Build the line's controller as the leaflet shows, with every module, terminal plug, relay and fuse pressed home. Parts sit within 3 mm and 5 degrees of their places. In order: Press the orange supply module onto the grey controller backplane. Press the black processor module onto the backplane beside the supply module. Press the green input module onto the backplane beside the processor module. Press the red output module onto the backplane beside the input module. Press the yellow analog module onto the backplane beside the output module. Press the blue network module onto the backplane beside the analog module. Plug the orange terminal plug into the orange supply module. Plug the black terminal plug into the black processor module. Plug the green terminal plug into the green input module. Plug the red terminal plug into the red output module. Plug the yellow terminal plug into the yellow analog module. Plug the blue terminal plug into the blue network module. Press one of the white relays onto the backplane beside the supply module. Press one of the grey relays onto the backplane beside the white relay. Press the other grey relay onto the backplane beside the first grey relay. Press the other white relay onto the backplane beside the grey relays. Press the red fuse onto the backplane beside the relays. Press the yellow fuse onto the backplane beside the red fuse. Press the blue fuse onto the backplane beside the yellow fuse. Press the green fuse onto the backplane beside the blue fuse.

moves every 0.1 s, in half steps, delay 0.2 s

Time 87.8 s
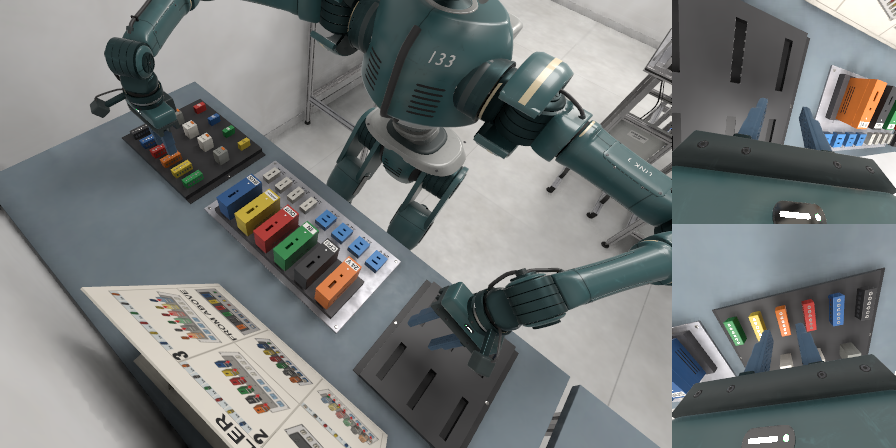C557 R421655398500600500426500568033e441592470 L559652294458591504431465564046e651593318

R499534498
R500530500500500500495
R500522500
R498514501
hold
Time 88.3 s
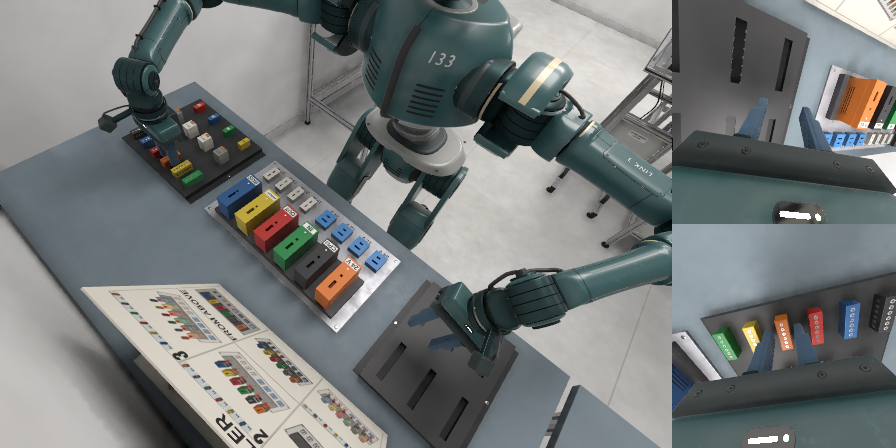C557 R421663397500600500426500568028e440595469 L559652294458591504431465564046e651593318

R500502500
hold
R500500500500500500472
hold
hold
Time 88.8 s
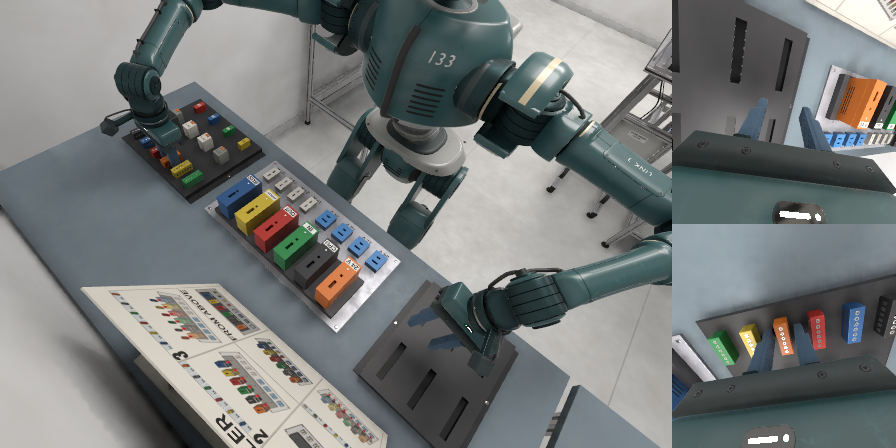C557 R421665397500600500426500568028e440596469 L559652294458591504431465564046e651593318

hold
hold
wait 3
R499494498
R499486498
R500474500
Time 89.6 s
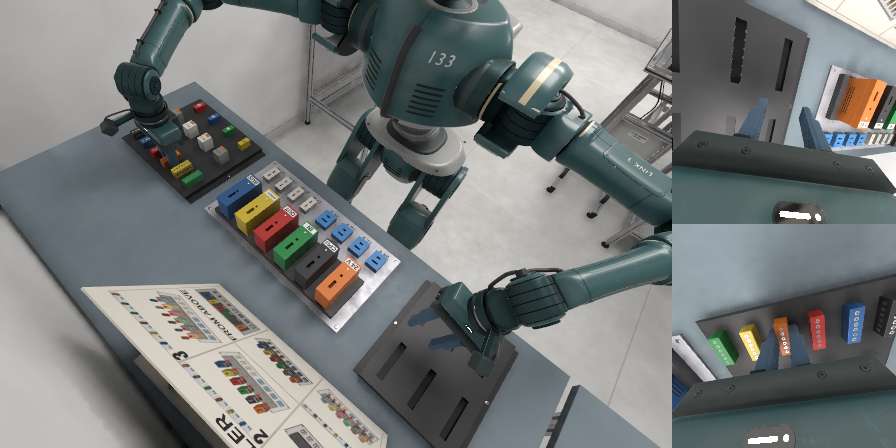C557 R421665397500600500426500568015e440596469 L559652294458591504431465564046e651593318

R500464500
R500448500
R502436499e501474504 Le500502500
R507426496
R517422486
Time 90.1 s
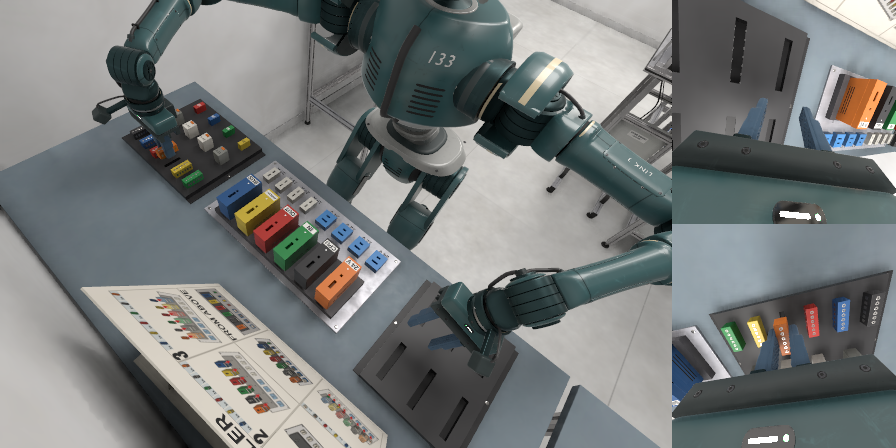C557 R421655397500600500426500568015e440594469 L558652294458591504431465564046e651593318

R537440470
R553464456
R563484447 L500500500
R568496443e496490453
R570502443
